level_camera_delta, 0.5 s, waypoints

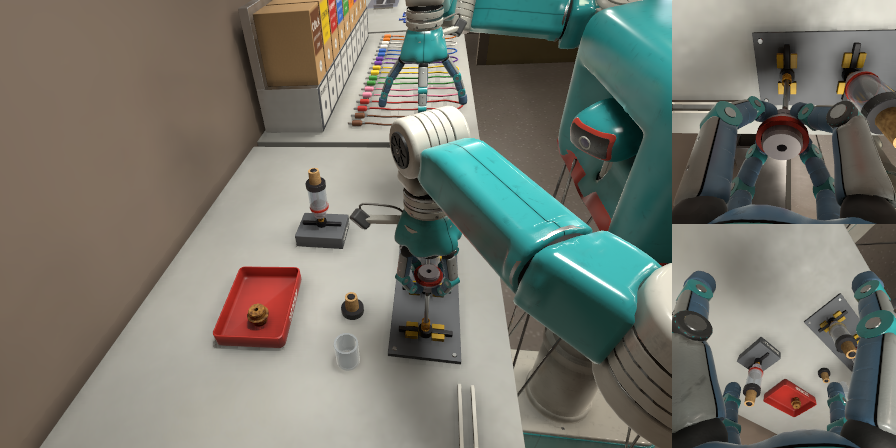R 129 308 726, 0 100 0, -16 0 -99, 126, tips 0 -73 123, 72 0 123, 0 72 123, -72 0 123. L 86 434 394, 3 100 -5, -54 5 84, 21, tips 0 16 122, 17 0 121, 0 -18 122, -16 0 121. Base. Camera 564, -6 63 78, 99 10 0

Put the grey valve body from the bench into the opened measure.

L500509502500500500485t500496498i493502496m500505499r507502496 B500500500
